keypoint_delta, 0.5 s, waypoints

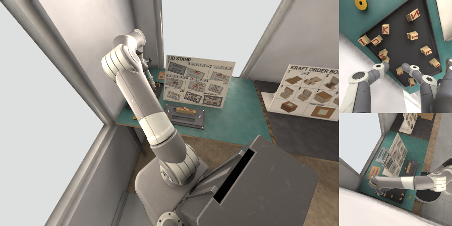R -207 596 706, -6 98 -16, 67 -8 -74, 32, tips 0 -29 176, 30 124 157, 0 27 178, -30 124 157. Base. Head -42 54. Camera 679, 0 81 59, 100 0 0

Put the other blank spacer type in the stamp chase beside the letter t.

R480510534501500513496500498t500501500i500500500m500499500r500500500 B500500500
